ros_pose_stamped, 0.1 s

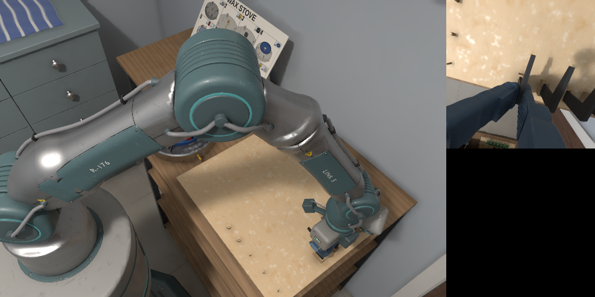R 481 -381 74, 0 0 -100, 99 -15 0, 4. Camera 70 -460 893, 43 45 -78, 72 -69 -1
pose: {position: {x: 0.4805, y: -0.3809, z: 0.0737}, orientation: {x: 0.758, y: 0.653, z: 0.001, w: 0.001}}
gripper: {position: 0.0040}

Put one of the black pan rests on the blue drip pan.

pose: {position: {x: 0.4805, y: -0.3809, z: 0.0776}, orientation: {x: 0.757, y: 0.653, z: -0.001, w: 0.000}}
gripper: {position: 0.0003}
